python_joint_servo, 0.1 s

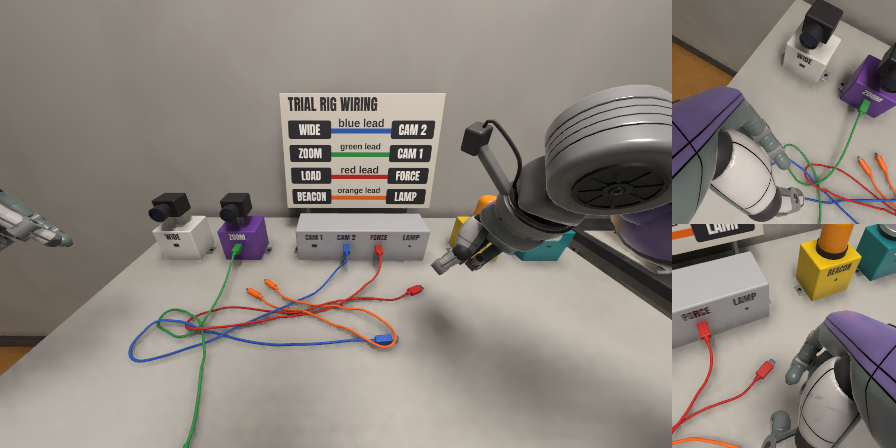R joints 119 59 -64 131 -104 98 -59, 467 -160 156, 7 49 -87, 70 -65 -31, 16, tips 17 24 106, 17 67 108, 6 43 74, -10 40 66. L joints 143 89 -75 114 103 -97 91, 417 338 242, 5 -66 -75, -61 -62 50, 10, tips 15 -29 124, 15 -65 126, 6 -43 74, -10 -40 66. Torso joints 331. Base. Camera 202 1 393, 85 1 -52, 1 -100 0
right.servo_j([2.076, 1.037, -1.117, 2.285, -1.808, 1.715, -1.032])
right.gripper.move(0.016)
right.move_thumb(0.017, 0.024, 0.106)
right.move_index(0.017, 0.067, 0.108)
right.move_middle(0.006, 0.043, 0.074)
right.move_ring(-0.010, 0.040, 0.066)
left.servo_j([2.502, 1.557, -1.301, 1.996, 1.797, -1.685, 1.589])
left.gripper.move(0.010)
left.move_thumb(0.015, -0.029, 0.124)
left.move_index(0.015, -0.065, 0.126)
left.move_middle(0.006, -0.043, 0.074)
left.move_ring(-0.010, -0.040, 0.066)
torso.move(0.331)
base.move(0.000, 0.000, 0.000)

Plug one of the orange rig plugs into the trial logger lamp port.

right.servo_j([2.061, 0.835, -1.205, 2.258, -1.954, 1.772, -0.935])
right.gripper.move(0.013)
right.move_thumb(0.017, 0.025, 0.105)
right.move_index(0.018, 0.062, 0.106)
right.move_middle(0.006, 0.043, 0.073)
right.move_ring(-0.010, 0.040, 0.065)
left.servo_j([2.502, 1.558, -1.300, 1.997, 1.798, -1.685, 1.589])
left.move_thumb(0.015, -0.030, 0.124)
left.move_index(0.015, -0.065, 0.125)
